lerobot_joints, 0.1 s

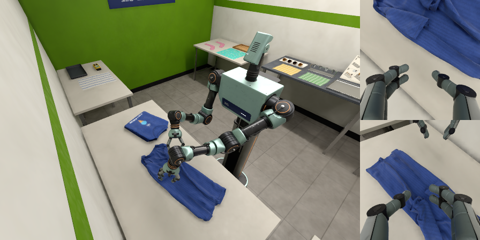R joints 13 -4 111 28 -99 41, 534 -101 1014, 35 52 -78, 86 -51 4, 36, tips 0 -27 146, 12 26 146, -12 26 146. L joints 54 -18 50 -4 -92 -37, 685 36 1016, 18 -15 -97, -63 74 -24, 47, tips 0 33 146, 12 -31 147, -12 -31 147. Torso joints 801. Base. Camera 907 470 1895, -44 -61 -67, -81 59 0
{"right_j1.pos": 12.9, "right_j2.pos": -3.6, "right_j3.pos": 111.2, "right_j4.pos": 28.3, "right_j5.pos": -99.0, "right_j6.pos": 41.1, "right_grip.pos": 29, "right_thumb_x.pos": 0.0, "right_thumb_y.pos": -27.2, "right_thumb_z.pos": 145.7, "right_index_x.pos": 11.5, "right_index_y.pos": 26.3, "right_index_z.pos": 146.3, "right_middle_x.pos": -11.5, "right_middle_y.pos": 26.4, "right_middle_z.pos": 146.4, "left_j1.pos": 53.6, "left_j2.pos": -17.6, "left_j3.pos": 50.2, "left_j4.pos": -4.1, "left_j5.pos": -92.3, "left_j6.pos": -36.9, "left_grip.pos": 37, "left_thumb_x.pos": 0.0, "left_thumb_y.pos": 32.9, "left_thumb_z.pos": 145.9, "left_index_x.pos": 11.5, "left_index_y.pos": -30.5, "left_index_z.pos": 147.0, "left_middle_x.pos": -11.5, "left_middle_y.pos": -31.0, "left_middle_z.pos": 146.9, "t1.pos": 801.1, "forward.pos": 0.0, "left.pos": 0.0, "turn_left.pos": 0.0}

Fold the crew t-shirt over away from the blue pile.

{"right_j1.pos": 12.2, "right_j2.pos": -5.0, "right_j3.pos": 112.1, "right_j4.pos": 27.6, "right_j5.pos": -98.2, "right_j6.pos": 42.0, "right_grip.pos": 29, "right_thumb_x.pos": 0.0, "right_thumb_y.pos": -27.5, "right_thumb_z.pos": 145.2, "right_index_x.pos": 11.5, "right_index_y.pos": 26.3, "right_index_z.pos": 146.5, "right_middle_x.pos": -11.5, "right_middle_y.pos": 26.8, "right_middle_z.pos": 146.5, "left_j1.pos": 54.6, "left_j2.pos": -17.9, "left_j3.pos": 48.6, "left_j4.pos": -4.2, "left_j5.pos": -91.3, "left_j6.pos": -37.6, "left_grip.pos": 28, "left_thumb_x.pos": 0.0, "left_thumb_y.pos": 22.8, "left_thumb_z.pos": 143.9, "left_index_x.pos": 11.5, "left_index_y.pos": -23.5, "left_index_z.pos": 145.5, "left_middle_x.pos": -11.5, "left_middle_y.pos": -24.1, "left_middle_z.pos": 145.4, "t1.pos": 801.1, "forward.pos": 0.0, "left.pos": -0.1, "turn_left.pos": 0.0}
